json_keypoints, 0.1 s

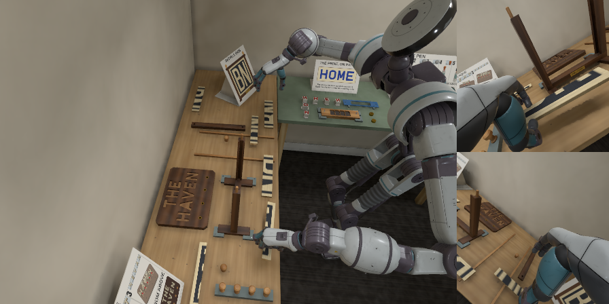R 530 -278 1092, 0 1 -100, 100 -1 0, 96, tips 21 0 153, 30 115 155, 6 116 154. L 631 428 827, 17 -13 -98, -95 22 -20, 16, tips 24 -33 133, 26 -83 135, 9 -55 79. Base. Camera 859 1012 1994, -7 -69 -72, -100 8 2
{"right": {"points": [529.3, -278.2, 1212.2, 471.6, -276.9, 1092.1, 587.5, -278.1, 1092.4], "thumb": [21.5, -0.4, 153.2], "index": [29.8, 115.4, 154.9], "middle": [5.8, 116.3, 154.4]}, "left": {"points": [610.4, 443.7, 944.3, 613.9, 431.9, 823.6, 648.1, 423.9, 830.7], "thumb": [24.4, -32.6, 132.9], "index": [25.6, -82.6, 135.2], "middle": [8.7, -55.1, 79.4]}, "base": [0.0, 0.0, 0.000]}

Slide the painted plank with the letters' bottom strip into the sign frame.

{"right": {"points": [552.5, -231.8, 1224.2, 503.6, -229.5, 1104.4, 600.5, -231.3, 1104.0], "thumb": [21.5, 10.6, 153.2], "index": [29.8, 105.4, 154.9], "middle": [5.8, 105.3, 154.4]}, "left": {"points": [599.0, 452.9, 965.7, 625.8, 425.8, 851.4, 644.5, 420.4, 859.0], "thumb": [25.6, -50.1, 125.5], "index": [29.1, -63.9, 126.1], "middle": [8.8, -55.1, 79.3]}, "base": [0.0, 0.1, 0.000]}
